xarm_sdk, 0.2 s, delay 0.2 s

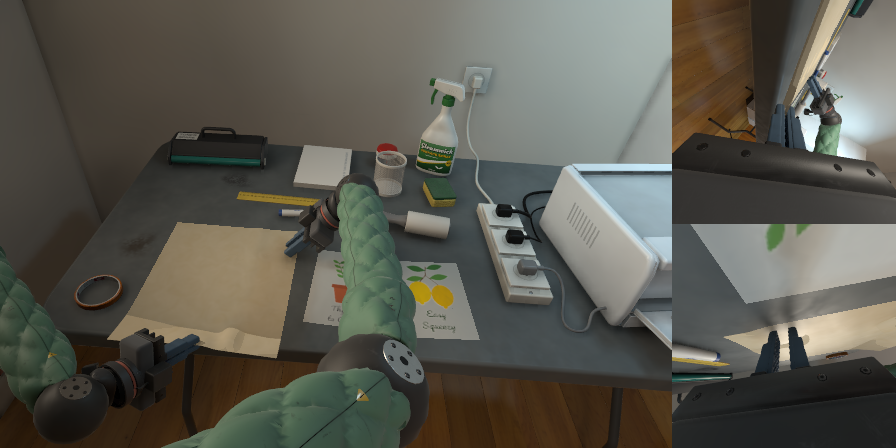R 794 282 16, -45 46 -76, -71 -71 -1, 14. L 500 190 21, 91 23 -35, 28 28 92, 2. Camera 348 -307 685, 55 55 -63, 74 -67 6
right.set_servo_cartesian([793.8, 282.2, 16.4, -179.4, 40.4, -44.6])
right.set_gripper_position(107)
left.set_servo_cartesian([500.4, 189.7, 20.6, 110.9, 10.7, 108.5])
left.set_gripper_position(12)

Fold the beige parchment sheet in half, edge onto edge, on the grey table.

right.set_servo_cartesian([793.1, 282.2, 12.3, -179.4, 39.9, -44.6])
right.set_gripper_position(108)
left.set_servo_cartesian([508.3, 196.6, 48.6, 127.0, 18.1, 112.6])
left.set_gripper_position(0)
